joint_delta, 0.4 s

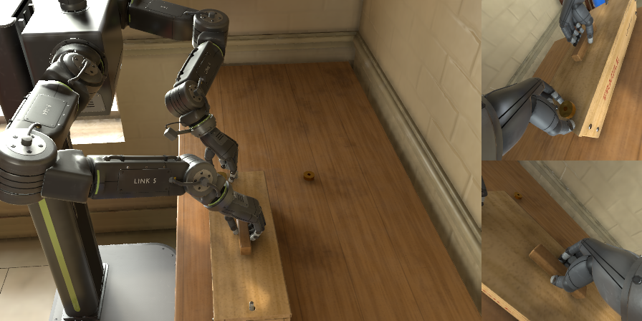R joints 51 101 -71 123 67 -35 30, 410 -412 109, 0 2 -100, 100 9 0, 17, tips 13 24 104, 19 53 105, 4 53 105, -11 52 103, -23 52 91. L joints 82 -12 -98 96 44 -78 83, 372 -230 108, 0 0 -100, -85 52 0, 22, tips 12 -15 104, 12 -64 106, 6 -36 62, -8 -34 55, -18 -33 49. Torso joints 743. Base. Camera 349 -1167 893, 6 78 -62, 100 -7 0

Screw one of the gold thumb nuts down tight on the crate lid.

R500501501501503500497485t501524491i499484494m500495498r501498500l500500500 L499492500496499497502501t500500500i500501499m500500500r500500500l500500500 B500500500
